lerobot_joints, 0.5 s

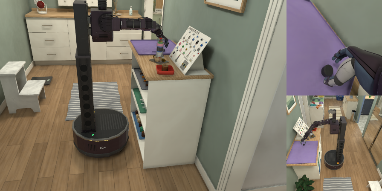R joints 89 -9 -108 56 65 -52 63, 596 170 908, 0 0 -100, 96 29 0, 53, tips 13 7 104, 20 72 106, 5 72 105, -8 34 56, -18 33 51. Torso joints 658. Base. Camera -34 -1785 1463, 21 86 -46, 98 -21 5
{"j1.pos": 88.6, "j2.pos": -9.3, "j3.pos": -108.2, "j4.pos": 56.0, "j5.pos": 65.0, "j6.pos": -52.5, "j7.pos": 63.2, "grip.pos": 65, "thumb_x.pos": 12.6, "thumb_y.pos": 6.7, "thumb_z.pos": 104.5, "index_x.pos": 19.9, "index_y.pos": 71.9, "index_z.pos": 105.5, "middle_x.pos": 4.9, "middle_y.pos": 71.8, "middle_z.pos": 105.4, "ring_x.pos": -8.4, "ring_y.pos": 33.9, "ring_z.pos": 55.8, "little_x.pos": -18.1, "little_y.pos": 32.9, "little_z.pos": 50.5, "t1.pos": 657.7, "forward.pos": 0.0, "left.pos": 0.0, "turn_left.pos": 0.0}

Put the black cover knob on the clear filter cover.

{"j1.pos": 83.6, "j2.pos": -9.4, "j3.pos": -104.9, "j4.pos": 53.7, "j5.pos": 59.5, "j6.pos": -52.7, "j7.pos": 61.9, "grip.pos": 51, "thumb_x.pos": 12.7, "thumb_y.pos": 17.0, "thumb_z.pos": 104.5, "index_x.pos": 19.8, "index_y.pos": 68.1, "index_z.pos": 105.5, "middle_x.pos": 4.9, "middle_y.pos": 66.4, "middle_z.pos": 105.4, "ring_x.pos": -8.7, "ring_y.pos": 33.8, "ring_z.pos": 55.3, "little_x.pos": -18.1, "little_y.pos": 32.9, "little_z.pos": 49.6, "t1.pos": 657.6, "forward.pos": 0.0, "left.pos": 0.0, "turn_left.pos": 0.0}
